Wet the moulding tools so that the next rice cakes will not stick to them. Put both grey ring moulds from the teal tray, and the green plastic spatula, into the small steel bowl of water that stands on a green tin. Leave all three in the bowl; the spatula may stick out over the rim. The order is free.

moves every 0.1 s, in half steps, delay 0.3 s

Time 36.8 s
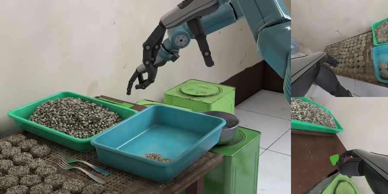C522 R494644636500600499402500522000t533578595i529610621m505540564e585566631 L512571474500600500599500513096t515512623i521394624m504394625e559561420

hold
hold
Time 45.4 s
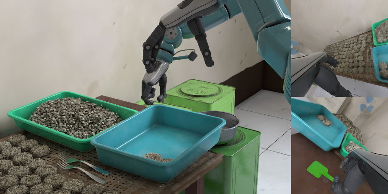C522 R500643605500600499434500425011t517528606i518564607m506544574e579564630 L512571474500600500599500513096t515512623i521394624m504394625e559561420

hold
R500516500500498500500
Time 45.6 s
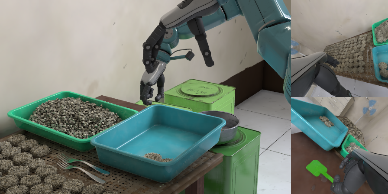C522 R499643606500600499437500422012t517528606i518566607m506544574e576565628 L512571474500600500599500513096t515512623i521394624m504394625e559561420

R502532499
R501546497
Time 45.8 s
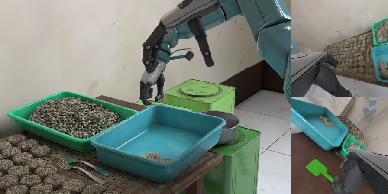C522 R499643606501600500437500422012t517528606i518566607m506544574e576565628 L512571474500600500599500513096t515512623i521394624m504394625e559561420

R500552500
R500546500
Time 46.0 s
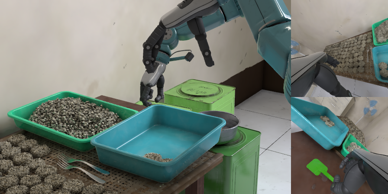C522 R499645606501600499438500421012t517528606i518566607m506544574e576566627 L512571474500600500599500513096t515512623i521394624m504394625e559561420

R500536500
R500528500
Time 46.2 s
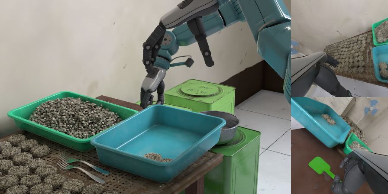C522 R499650606501600499438500421012t517528606i518566607m506544574e575569625 L512571474500600500599500513096t515512623i521394624m504394625e559561420

R500524500
R500516500
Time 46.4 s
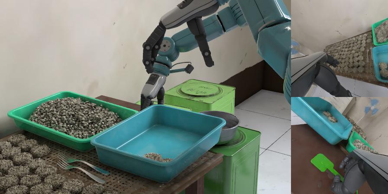C522 R499655606501600499438500421012t517528606i518566607m506544574e573572622 L512571474500600500599500513096t515512623i521394624m504394625e559561420

Ri499501501
Rt500499501
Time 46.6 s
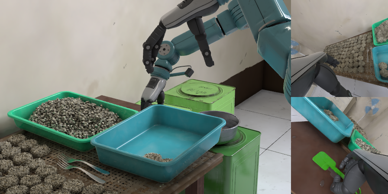C522 R499657606501600499438500421012t517528606i518566607m506544574e572574620 L512571474500600500599500513096t515512623i521394624m504394625e559561420

Ri499501502
Rt500499502
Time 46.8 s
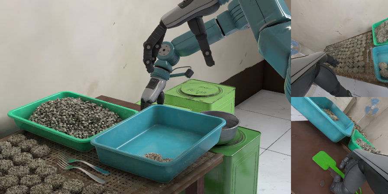C522 R499657606500600499438500421012t518528605i518566606m506544574e572574619 L512571474500600500599500513096t515512623i521394624m504394625e559561420

R503510501t500504501i500497502
R503508501e501496504
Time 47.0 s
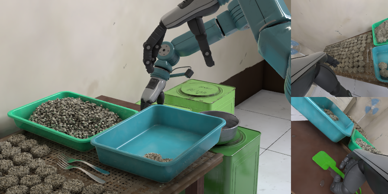C522 R499657606500600499438500421012t518528605i518566606m506544574e572574619 L512571474500600500599500513096t515512623i521394624m504394625e559561420

R503508501i500496501e501496504
Rt500503500i500496500e500498500
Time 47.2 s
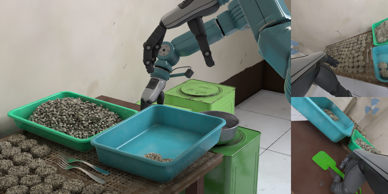C522 R499657606500600499438500421012t518528605i518565606m506544574e572574619 L512571474500600500599500513096t515512623i521394624m504394625e559561420

Ri500496500
Rt500502501i500496501
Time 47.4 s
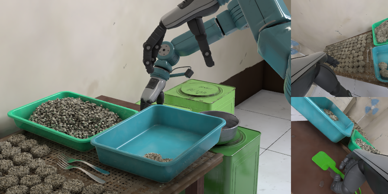C522 R499657605500600499438499421008t517530606i518564607m506544574e572574619 L512571474500600500599500513096t515512623i521394624m504394625e559561420

Rt500502501i500496501
Rt500503500i500496501
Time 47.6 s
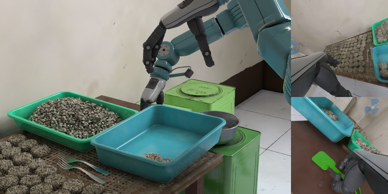C522 R499657605500600499438499421006t518532606i518562607m506544574e572574620 L512571474500600500599500513096t515512623i521394624m504394625e559561420

Rt500503500i500496501
Rt500503500i500496501
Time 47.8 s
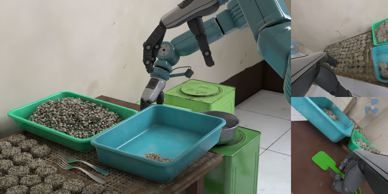C522 R499657605500600499438499421004t517533606i518560607m506544574e572573620 L512571474500600500599500513096t515512623i521394624m504394625e559561420

Rt500499500i500499500
R506508501t500501498i500498498m500500498
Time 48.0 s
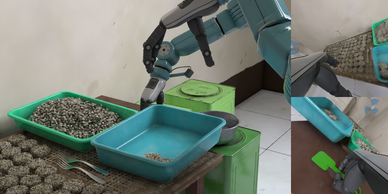C522 R499657605500600499438499421002t517534606i518558607m506544574e572573620 L512571474500600500599500513096t515512623i521394624m504394625e559561420

R504500502502500499500t501502498m500500497
R504488502t501503499i501497499m500500497
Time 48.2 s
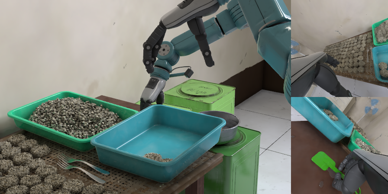C522 R499657605500600499438499421001t517535607i518557608m506544574e572573620 L512571474500600500599500513096t515512623i521394624m504394625e559561420

R503474501m500500497
R503462501t500504499i500496499m500500497
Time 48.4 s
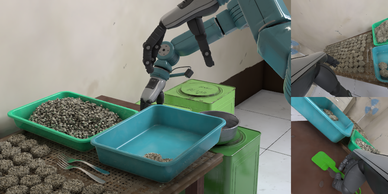C522 R499657605500600499438499421001t517534606i518557607m506544574e572573620 L512571474500600500599500513096t515512623i521394624m504394625e559561420

R500446500t500505498i500495498m500500497
R500434500t500506497m500500497
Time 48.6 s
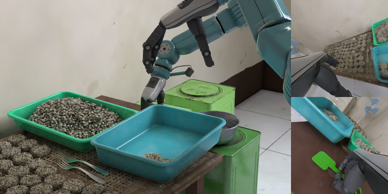C522 R499656606500600500438500421001t518534606i519557607m506544571e572573621 L512571474500600500599500513096t515512623i521394624m504394625e559561420

R500438500i501494497m500500497
R500454500m500500497
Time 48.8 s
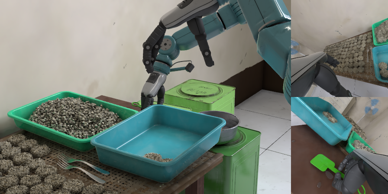C522 R500651606500600500438500421001t518535606i518557608m506544570e574570623 L512571474500600500599500513096t515512623i521394624m504394625e559561420

R500476500m500500497
hold
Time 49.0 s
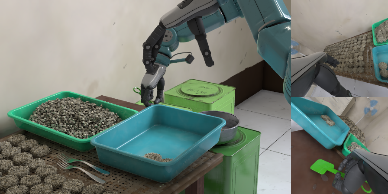C522 R499646606500600500438500422001t518535606i518557608m506544568e576566627 L512571474500600500599500513096t515512623i521394624m504394625e559561420

R500498500m500501498
hold
